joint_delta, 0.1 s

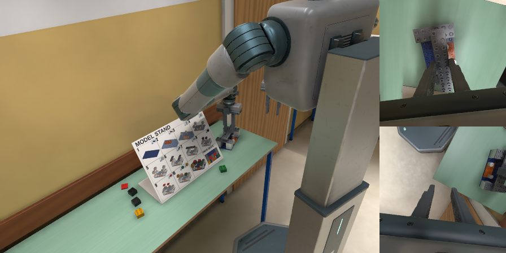R joints 48 48 -81 137 54 -94 141, 362 -202 208, 0 0 -100, 83 56 0, 39. L joints 47 10 -80 86 -132 88 17, 509 -32 86, -1 0 -100, -83 -55 0, 31. Torso joints 914. Base. Camera -449 701 853, 76 -39 -52, -49 -87 -8

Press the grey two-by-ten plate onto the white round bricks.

R500500500501500500501499 L500493500468496481487469 B500500500
